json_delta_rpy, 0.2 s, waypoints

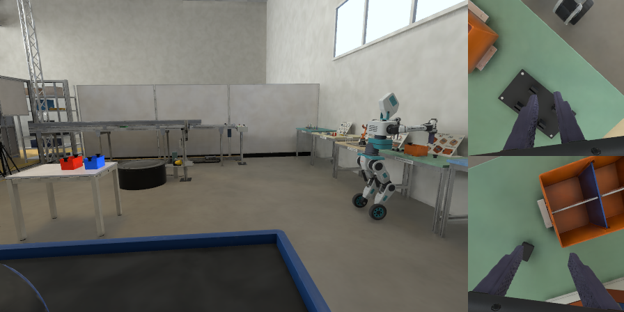R 567 -158 175, 0 0 -100, 43 90 0, 76. L 430 253 180, 0 1 -100, -78 63 0, 27. Base. Camera -1951 -2941 596, 5 98 -19, 100 -5 -1

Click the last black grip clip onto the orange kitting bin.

{"right": {"position": {"x": 16.6, "y": -66.0, "z": -95.0}, "rotation": {"roll": -0.1, "pitch": -0.1, "yaw": -15.1}}, "left": {"position": {"x": -4.2, "y": -79.9, "z": 0.0}, "rotation": {"roll": -0.4, "pitch": 0.3, "yaw": 25.4}, "grip": 0.26}, "base": {"forward": 0.1, "left": 0.0, "turn_left": 0.0}}
